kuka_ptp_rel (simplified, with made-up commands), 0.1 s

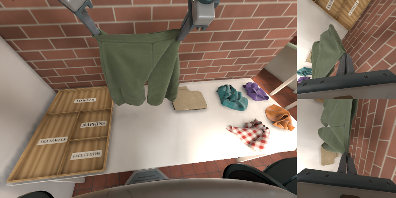R joints 145 40 -118 122 95 -69 -9, 586 -193 1390, 58 0 -81, 81 -6 58, 4. L joints 119 39 -81 117 89 -91 -147, 591 137 1420, 58 -10 -81, 62 70 35, 3. Torso joints 846. Base. Head -7 51. Camera 132 -9 1565, 63 -7 -78, -11 -99 0

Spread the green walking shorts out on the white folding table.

R: PTP_REL {A1 0.34, A2 -0.17, A3 -0.27, A4 -0.15, A5 0.30, A6 0.19, A7 -0.15}
R: GRIP(5.8)
L: PTP_REL {A1 -0.07, A2 0.10, A3 0.00, A4 0.15, A5 -0.04, A6 0.01, A7 0.05}
L: GRIP(2.8)
